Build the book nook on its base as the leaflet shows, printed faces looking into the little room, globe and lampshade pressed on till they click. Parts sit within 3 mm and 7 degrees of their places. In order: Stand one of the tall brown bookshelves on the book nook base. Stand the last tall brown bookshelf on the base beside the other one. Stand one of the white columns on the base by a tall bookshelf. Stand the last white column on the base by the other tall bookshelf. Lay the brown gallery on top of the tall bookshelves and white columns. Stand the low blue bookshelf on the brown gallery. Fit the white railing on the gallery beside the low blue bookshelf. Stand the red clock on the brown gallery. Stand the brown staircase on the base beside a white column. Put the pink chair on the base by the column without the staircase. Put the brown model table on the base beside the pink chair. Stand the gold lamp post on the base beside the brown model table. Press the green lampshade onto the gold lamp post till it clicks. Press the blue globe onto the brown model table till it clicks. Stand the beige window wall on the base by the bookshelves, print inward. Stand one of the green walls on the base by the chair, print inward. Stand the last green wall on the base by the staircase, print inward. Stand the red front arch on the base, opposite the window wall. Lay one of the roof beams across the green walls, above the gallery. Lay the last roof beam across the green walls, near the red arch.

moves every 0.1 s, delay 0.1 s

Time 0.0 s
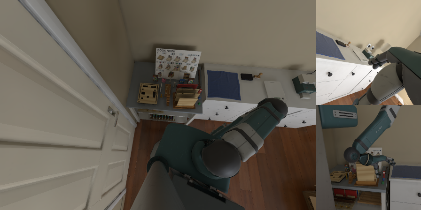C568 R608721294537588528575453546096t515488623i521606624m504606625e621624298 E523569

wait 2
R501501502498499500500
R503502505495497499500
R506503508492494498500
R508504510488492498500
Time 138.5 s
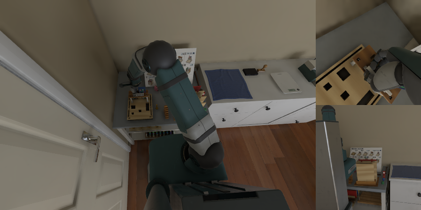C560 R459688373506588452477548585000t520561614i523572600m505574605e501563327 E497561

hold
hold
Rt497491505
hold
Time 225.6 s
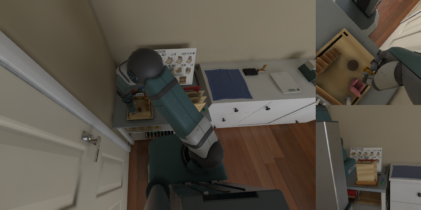C560 R455693359491579561508562422000t521557617i522568595m505569601e490561316 E497561

R490518498
R497516499500498500500
R500509500
hold
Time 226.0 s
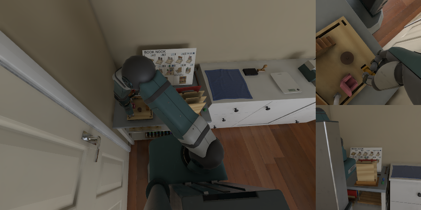C560 R450701358485578561515562423000t521557617i522568595m505569601e486567317 E497561

hold
hold
R500502499500499500500
R500503499
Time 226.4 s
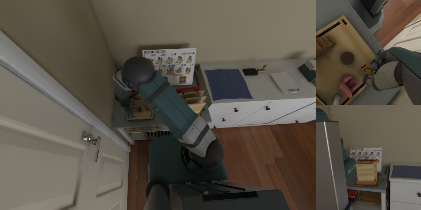C560 R449701358485578561515562423000t521557617i522568595m505569601e486568317 E497561

R500504499500499500500
R501504499
R501504499
R501504500
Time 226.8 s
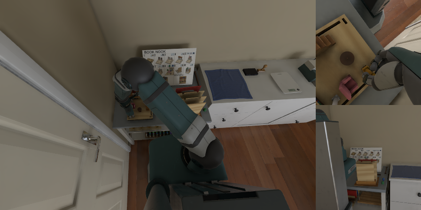C560 R450703358484578560516562424000t521557617i522568595m505569601e485569317 E497561

R500504500
R500504500
hold
hold
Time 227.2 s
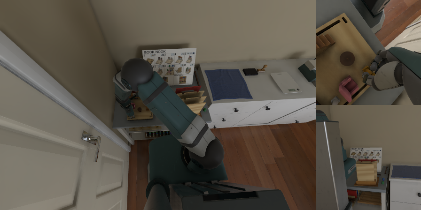C560 R450705358484578560517562424000t521557617i522568595m505569601e484570318 E497561

hold
R500502500
R500504500
R500505499
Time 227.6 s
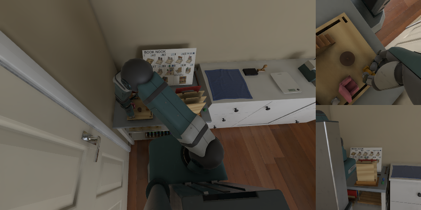C560 R450705358484578560517562424000t521557617i522568595m505569601e484570318 E497561

R500505499
hold
hold
hold
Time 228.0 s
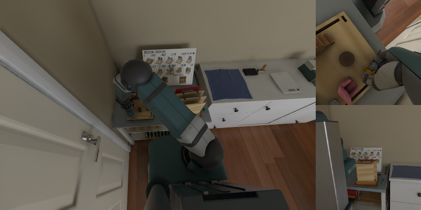C560 R449707358484578560517562424000t521557617i522568595m505569601e484572318 E497561

Rt501489505i500499500
hold
Rt500489505
Rt498489504i500501500
Rt496494502
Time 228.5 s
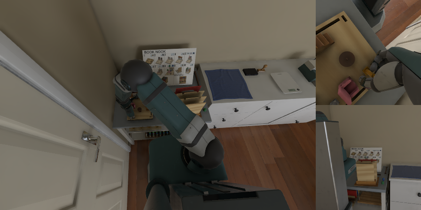C560 R450707358484578560517562424006t522546622i522567595m505569601e484572318 E497561

R500500500t495496501
Rt495495501
hold
hold
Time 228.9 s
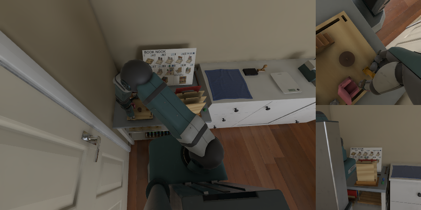C560 R450707358484578560517562424014t516540624i522568595m505569601e484572319 E497561

R501499496500499500500t499499500
R501498492500498500500
R501493493
R501488497
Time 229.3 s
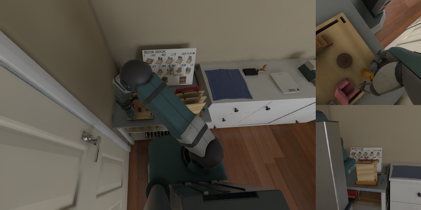C560 R450706355483578560518562424015t515538625i522568595m505569601e484571318 E497561

R501482500
R502478501500502500500
R508475504501509502500
R517476507502517503500
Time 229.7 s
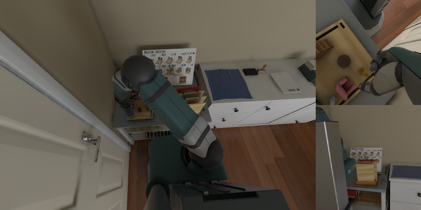C560 R451698356484578561515563424015t515538625i522568595m505569601e486565315 E497561

R524477509502524504500
R527479511502528505500
R529480511502530506500
R529481511502531506500
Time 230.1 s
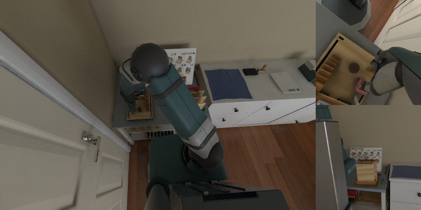C560 R462688360503575566482565426015t515538625i522568595m505569601e495556314 E497561

R529482511501530506500
R529483511501530507500
R528483511502530507500
R529483511501530507500
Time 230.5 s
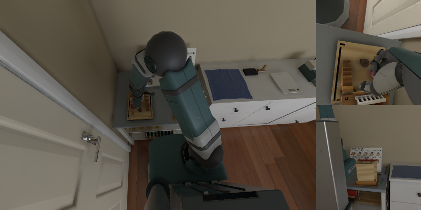C560 R475680364525575561445563445015t515538625i522568595m505569601e504549313 E497561

R529483511501530507500
R528483511501530508500
R528483510501530508500
R528483510501530509500
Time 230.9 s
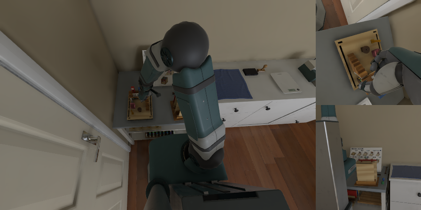C560 R487673368541578547420555478015t515538625i522568595m505569601e514543311 E497561

R528483510502530509500
R528483510501529509500
R528483511501529509500
R528484511502529510500
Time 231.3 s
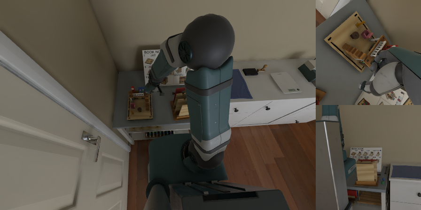C560 R499666371547584527412543518015t515538625i522568595m505569601e522538308 E497561

R528484510502529510500
R528483510502529511500
R527483510502529511500
R527484511502529511500
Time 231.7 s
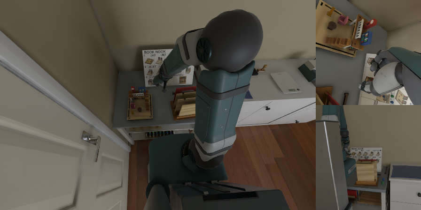C560 R510659375541591510423528557015t515538625i522568595m505569601e530534303 E497561

R528484511503528511500
R528483510503528512500
R528483510503528512500
R528484511504528512500
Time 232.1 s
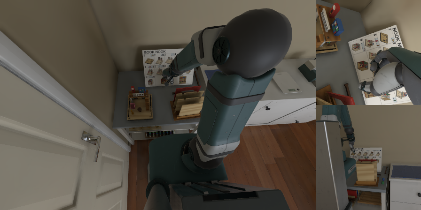C560 R521651379525597498451514586015t515538625i522568595m505569601e535532298 E497561

R527485511504527513500
R526488510504525512500
R522494509504521510500
R517501506503515507500
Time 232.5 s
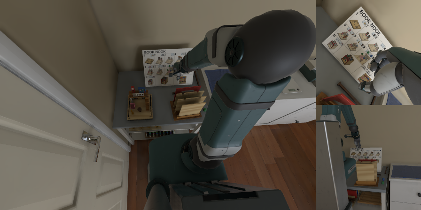C560 R531646384505600498487502599015t515538625i522568595m505569601e539530294 E497561

R510503503502508504500
hold
hold
hold
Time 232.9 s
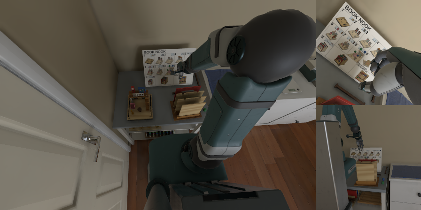C560 R534646385499600500498500600015t515538625i522568595m505569601e540530295 E497561

B500500499
R500500500 B500500496
B500500491
B500500485
B500500478
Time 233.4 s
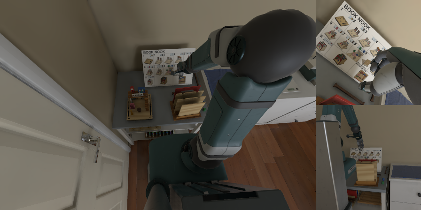C560 R534646385500600500497500600015t515538625i522568595m505569601e540530295 E497561

B500500472
B500500466
R501500500 B500500461
B500500455
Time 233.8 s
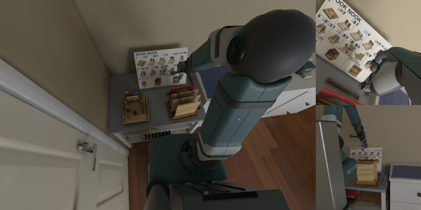C560 R534646385500600500497500600015t515538625i522568595m505569601e540530295 E497561

B500500450
B500500444
B500500440
B500500436
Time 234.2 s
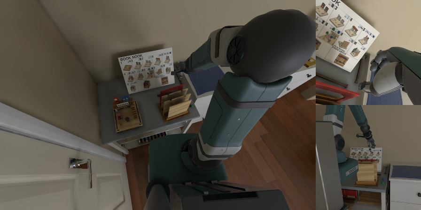C560 R534646385500600500497500600015t515538625i522568595m505569601e540530295 E497561

R501500500 B500500432
B500500428
B500500425
B500500423
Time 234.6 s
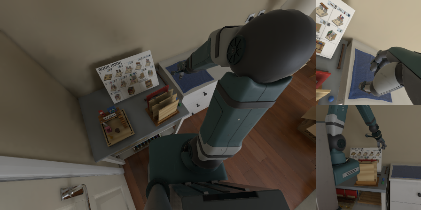C560 R534647385500600500497500600015t515538625i522568595m505569601e540530295 E497561

B500500421
B500500419
B500500416
B500500415
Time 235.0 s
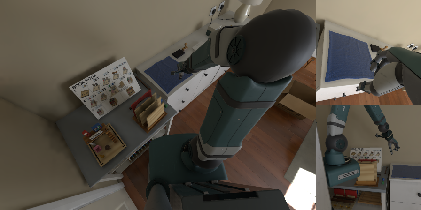C560 R534647385500600500497500600015t515538625i522568595m505569601e540530295 E497561

B500500415
B500500416
B500500416
B500500417
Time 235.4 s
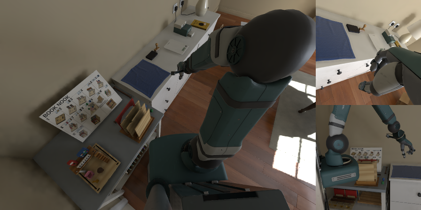C560 R534647385500600500497500600015t515538625i522568595m505569601e540530295 E497561

B500500419
B500500420
B500500423
B500500426
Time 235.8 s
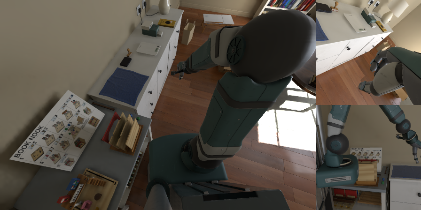C560 R534647385500600500497500600015t515538625i522568595m505569601e540530295 E497561

B500500429
B500500433
B500500438
B500500442
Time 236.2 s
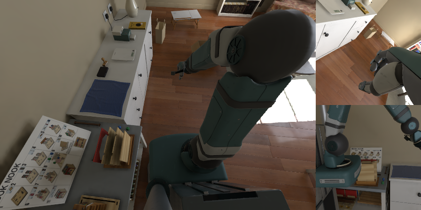C560 R534647385500600500497500600015t515538625i522568595m505569601e540530295 E497561

B500500446
B500500451
R500500500 B500500457
B500500463
